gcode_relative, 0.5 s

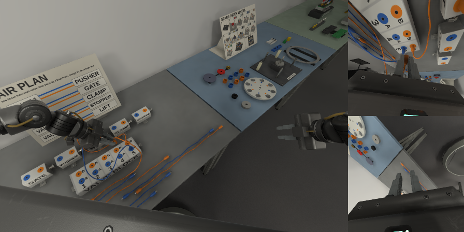R 471 -345 246, 42 29 -86, -86 -18 -48, 22. L 406 323 126, 17 -53 -83, 97 21 6, 11. Base. Camera 122 10 752, 59 8 -81, 14 -99 0

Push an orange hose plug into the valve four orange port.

T2 G91 G1 X-5.8 Y11.2 Z-37.1 A-1.3 B2.0 C2.5 S0.4
